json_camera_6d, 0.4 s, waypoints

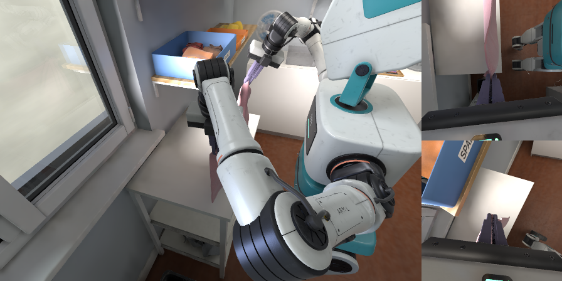R 159 -255 887, -32 45 83, 94 26 22, 4. L 19 27 613, 7 59 80, 97 14 -18, 3. Base. Camera 1545, -2 -75 -66
{"right": {"position": [0.159, -0.255, 0.887], "rotation": [0.121, -0.851, 0.511, 0.940, 0.264, 0.218], "gripper": 0.004}, "left": {"position": [0.019, 0.027, 0.613], "rotation": [0.221, -0.792, 0.570, 0.973, 0.139, -0.184], "gripper": 0.003}, "base": [0.000, 0.000, 0.000]}

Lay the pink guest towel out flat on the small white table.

{"right": {"position": [0.159, -0.255, 0.887], "rotation": [0.149, -0.845, 0.513, 0.937, 0.287, 0.200], "gripper": 0.001}, "left": {"position": [0.017, 0.027, 0.613], "rotation": [0.222, -0.792, 0.569, 0.973, 0.140, -0.185], "gripper": 0.000}, "base": [0.000, 0.000, 0.000]}
